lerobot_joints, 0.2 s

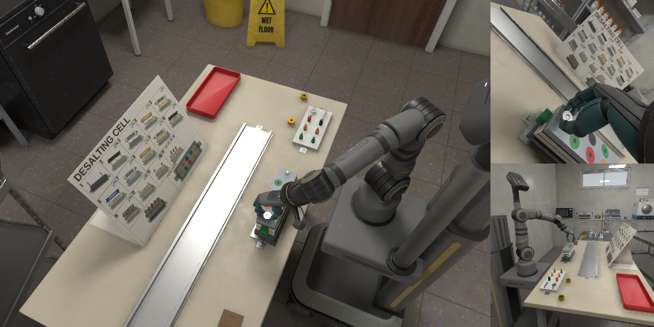R joints -52 -8 4 114 -36 56 72, 340 269 114, 2 2 -100, 100 0 2, 17, tips 13 23 104, 20 52 105, 5 53 105. Torso joints 386. Base. Camera 189 754 1033, 24 -54 -80, -92 -40 0
{"j1.pos": -51.8, "j2.pos": -8.3, "j3.pos": 3.7, "j4.pos": 113.9, "j5.pos": -36.3, "j6.pos": 55.8, "j7.pos": 72.0, "grip.pos": 21, "thumb_x.pos": 12.7, "thumb_y.pos": 23.5, "thumb_z.pos": 104.1, "index_x.pos": 19.8, "index_y.pos": 52.0, "index_z.pos": 105.5, "middle_x.pos": 5.3, "middle_y.pos": 53.5, "middle_z.pos": 105.2, "t1.pos": 386.3, "forward.pos": 0.0, "left.pos": 0.0, "turn_left.pos": 0.0}

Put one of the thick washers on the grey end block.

{"j1.pos": -51.6, "j2.pos": -8.1, "j3.pos": 3.7, "j4.pos": 114.7, "j5.pos": -36.7, "j6.pos": 54.9, "j7.pos": 72.7, "grip.pos": 17, "thumb_x.pos": 12.6, "thumb_y.pos": 25.2, "thumb_z.pos": 103.7, "index_x.pos": 19.7, "index_y.pos": 51.4, "index_z.pos": 105.4, "middle_x.pos": 5.2, "middle_y.pos": 52.8, "middle_z.pos": 104.5, "t1.pos": 386.3, "forward.pos": 0.0, "left.pos": -0.2, "turn_left.pos": 0.0}
